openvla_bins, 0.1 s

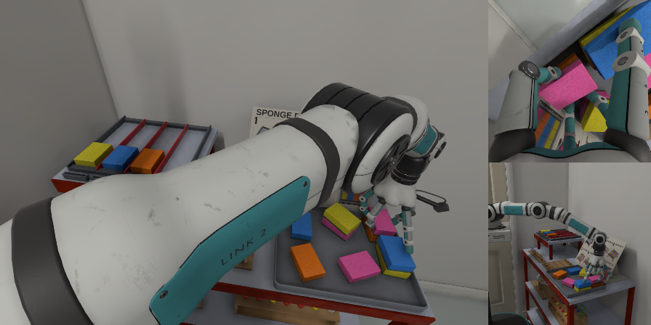R 394 165 683, -6 83 55, -99 -12 7, 57, tips 0 -36 146, 101 -33 139, 22 30 146, -21 30 146, -101 -33 138. Base. Camera 596, 5 -78 -62

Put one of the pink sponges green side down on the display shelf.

128 127 128 128 128 128 68 128 128 128 128 128 128 128 128 128 128 128 128 130 128 129 128 128 128
